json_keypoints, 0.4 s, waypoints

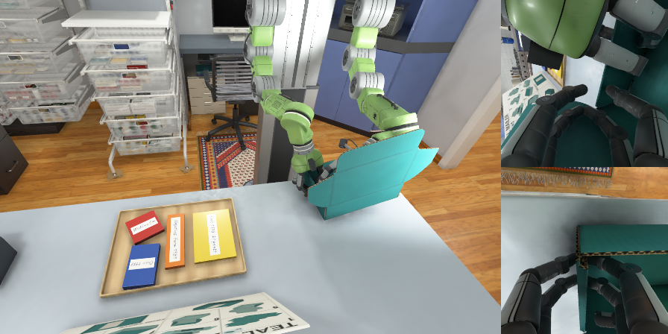R 525 -97 916, 25 31 -92, -9 95 29, 3, tips 18 -14 143, 18 5 139, -18 4 139, -18 -15 144. L 595 -102 996, 17 -74 -65, -14 63 -76, 26, tips 18 38 146, 18 -3 146, -18 -7 147, -18 7 147. Base. Camera 1049 -426 1500, -74 16 -65, 17 98 5
{"right": {"points": [495.3, -134.1, 1025.9, 525.9, -108.4, 912.1, 523.8, -86.3, 918.9], "thumb": [18.0, -14.4, 143.2], "index": [18.4, 4.9, 139.2], "middle": [-18.4, 4.0, 139.0], "ring": [-18.4, -15.0, 143.6]}, "left": {"points": [574.6, -13.2, 1073.4, 592.0, -88.0, 978.4, 598.5, -116.7, 1013.1], "thumb": [18.3, 38.2, 146.5], "index": [18.4, -3.4, 146.2], "middle": [-18.4, -6.8, 147.2], "ring": [-18.4, 6.7, 147.3]}, "base": [0.0, 0.0, 0.000]}

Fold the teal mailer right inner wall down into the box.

{"right": {"points": [495.2, -134.3, 1025.1, 525.6, -106.9, 911.9, 523.7, -87.7, 917.8], "thumb": [18.1, 5.2, 133.1], "index": [18.4, -14.1, 129.2], "middle": [-18.4, -18.4, 124.8], "ring": [-18.4, 15.2, 126.4]}, "left": {"points": [575.0, -12.8, 1074.8, 592.2, -86.8, 979.0, 599.1, -116.9, 1015.3], "thumb": [18.3, 24.4, 146.5], "index": [18.4, -24.4, 146.2], "middle": [-18.4, -23.8, 146.2], "ring": [-18.4, 24.7, 146.3]}, "base": [0.0, -0.1, -0.001]}
